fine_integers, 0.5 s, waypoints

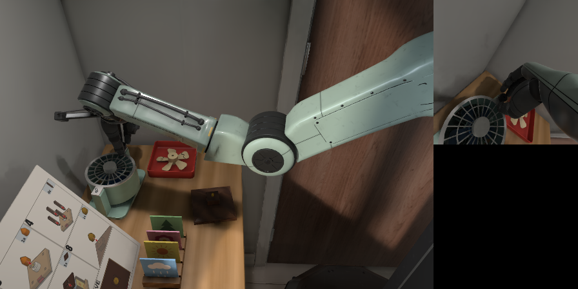R 751 -238 864, 1 0 -100, 12 -99 0, 27, tips 20 33 149, 31 80 150, 9 79 150, -13 49 76. Base. Camera 468 411 1426, 3 -76 -65, -100 -4 0
75064,-23797,86426,-31331,-1910,-163,2702,1973,3319,14868,3107,7986,15038,855,7875,15005,-1316,4871,7614,0,0,0

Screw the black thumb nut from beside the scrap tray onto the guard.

75115,-23797,86515,-31039,-4641,-156,2703,1988,3284,14869,3105,8042,15039,852,7893,15003,-1318,4896,7887,-1,2,6
